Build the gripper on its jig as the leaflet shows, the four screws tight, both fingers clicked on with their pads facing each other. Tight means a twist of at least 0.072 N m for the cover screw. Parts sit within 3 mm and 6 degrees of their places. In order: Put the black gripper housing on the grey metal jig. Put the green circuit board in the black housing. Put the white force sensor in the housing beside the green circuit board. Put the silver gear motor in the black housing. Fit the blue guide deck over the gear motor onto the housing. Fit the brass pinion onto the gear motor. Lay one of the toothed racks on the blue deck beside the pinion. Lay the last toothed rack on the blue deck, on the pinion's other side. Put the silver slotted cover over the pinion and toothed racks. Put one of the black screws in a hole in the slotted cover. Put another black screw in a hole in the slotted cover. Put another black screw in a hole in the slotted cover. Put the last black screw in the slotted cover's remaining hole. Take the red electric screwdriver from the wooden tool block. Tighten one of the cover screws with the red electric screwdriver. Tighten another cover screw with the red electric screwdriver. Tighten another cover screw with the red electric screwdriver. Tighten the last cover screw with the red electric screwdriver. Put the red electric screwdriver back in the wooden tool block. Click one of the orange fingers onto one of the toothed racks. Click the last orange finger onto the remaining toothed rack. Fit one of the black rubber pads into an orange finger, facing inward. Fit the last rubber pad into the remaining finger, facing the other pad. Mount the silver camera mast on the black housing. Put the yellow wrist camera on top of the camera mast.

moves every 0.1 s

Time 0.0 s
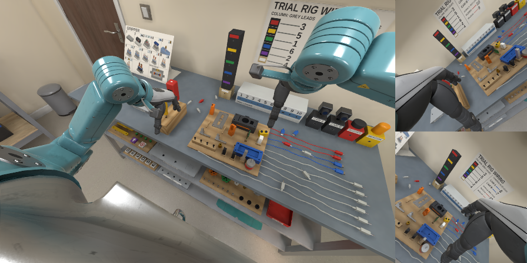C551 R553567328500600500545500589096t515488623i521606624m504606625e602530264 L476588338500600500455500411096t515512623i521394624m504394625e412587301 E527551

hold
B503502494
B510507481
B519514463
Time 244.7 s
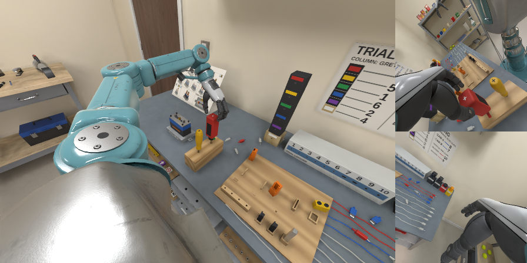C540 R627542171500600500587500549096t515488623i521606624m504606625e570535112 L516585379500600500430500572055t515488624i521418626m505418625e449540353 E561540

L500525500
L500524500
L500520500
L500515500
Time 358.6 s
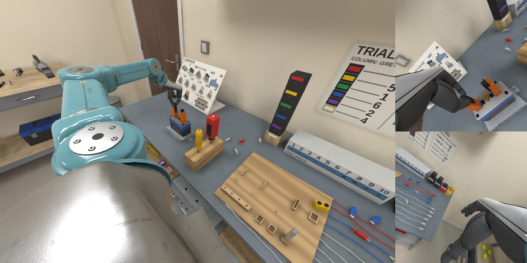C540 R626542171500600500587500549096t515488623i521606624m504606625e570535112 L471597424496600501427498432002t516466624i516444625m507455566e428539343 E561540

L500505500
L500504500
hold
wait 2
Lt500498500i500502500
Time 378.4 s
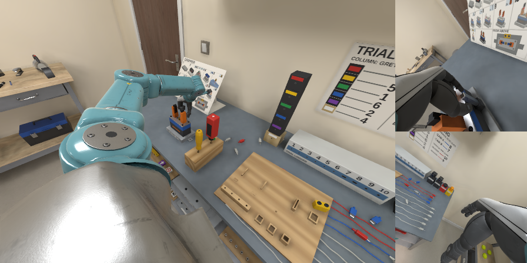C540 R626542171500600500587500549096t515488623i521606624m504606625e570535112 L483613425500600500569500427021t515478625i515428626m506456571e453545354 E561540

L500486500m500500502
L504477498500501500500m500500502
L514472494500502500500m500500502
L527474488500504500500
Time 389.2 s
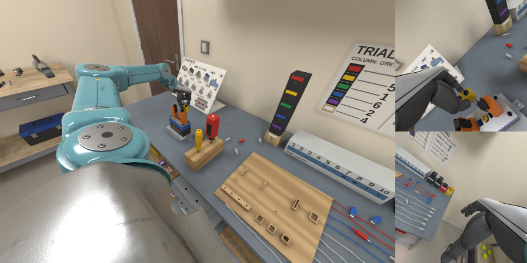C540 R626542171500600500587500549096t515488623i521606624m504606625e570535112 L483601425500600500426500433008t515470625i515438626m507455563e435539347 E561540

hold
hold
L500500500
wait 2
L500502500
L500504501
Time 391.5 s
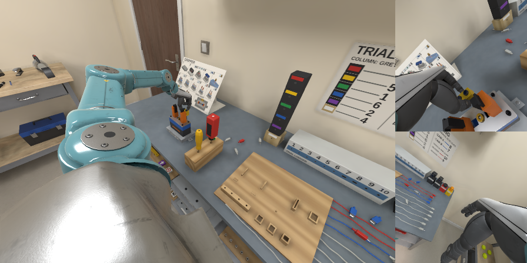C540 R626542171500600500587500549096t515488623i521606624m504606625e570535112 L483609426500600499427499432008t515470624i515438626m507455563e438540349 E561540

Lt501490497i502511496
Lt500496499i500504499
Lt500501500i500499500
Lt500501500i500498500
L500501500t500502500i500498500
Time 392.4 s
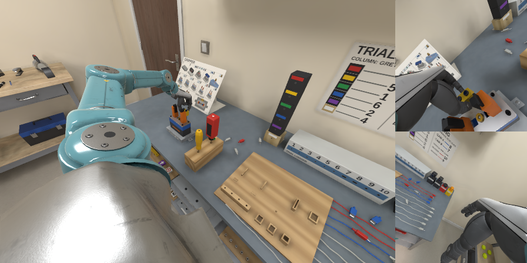C540 R626542171500600500587500549096t515488623i521606624m504606625e570535112 L483609426500600498426499432016t515475625i515433626m507455563e438540349 E561540

Lm500500506
Lm499500506
Lm499500505
L500498500i500501500m500500502
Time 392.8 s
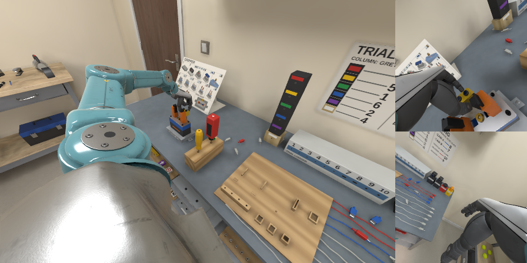C540 R626542171500600500587500549096t515488623i521606624m504606625e570535112 L483609426500600498426499432019t515477625i515429626m506456570e438540349 E561540

L500490500m500500502
L500479499m500500502
L499468498
L497460495
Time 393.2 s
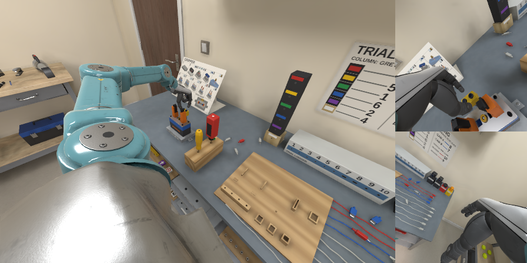C540 R626542171500600500587500549096t515488623i521606624m504606625e570535112 L483601425500600499426499432019t515477625i516430626m506456574e436539348 E561540

L493457486e478496488
L489458478e472497482
L486466471501500499500
L485475467
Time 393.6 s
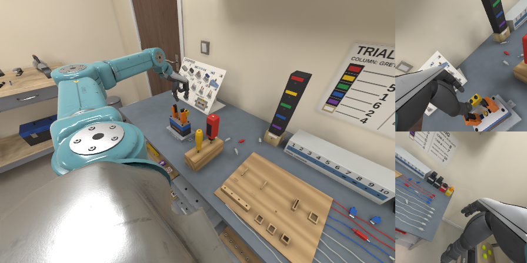C540 R627542171500600500587500549096t515488623i521606624m504606625e570535112 L479585417500600500427500432019t515477625i516430626m506456574e425537340 E561540

L486483468
L488487473
L491490480
L493492485
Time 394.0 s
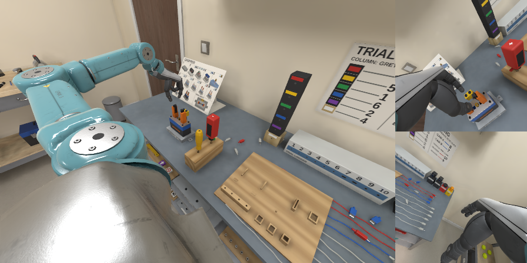C540 R627542171500600500587500549096t515488623i521606624m504606625e570535112 L474578406500600500427500432019t515477625i516430626m506456574e415536331 E561540

L496496491
L498499496
L500500499500500500500
L500500500
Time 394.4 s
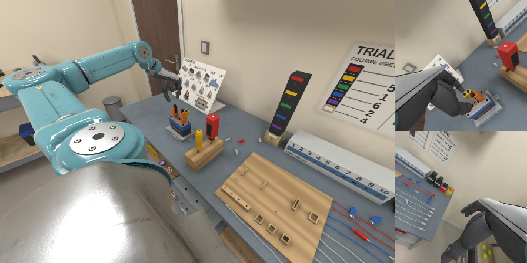C540 R627542171500600500587500549096t515488623i521606624m504606625e570535112 L473577403500600500426500432019t515477625i516430626m506456574e414536330 E561540

hold
hold
hold
hold
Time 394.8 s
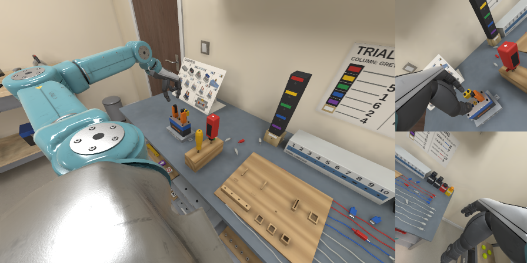C540 R627542171500600500587500549096t515488623i521606624m504606625e570535112 L473577403500600500427500432019t515477625i516430626m506456574e414536329 E561540

hold
hold
hold
hold
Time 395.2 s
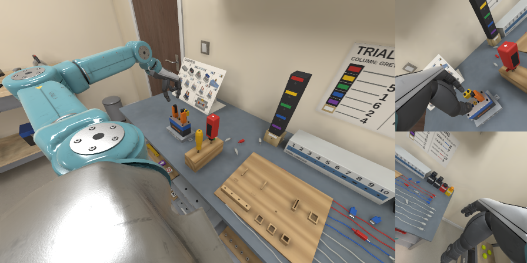C540 R627542171500600500587500549096t515488623i521606624m504606625e570535112 L473577403500600500427500432019t515477625i516430626m506456574e414536329 E561540

done
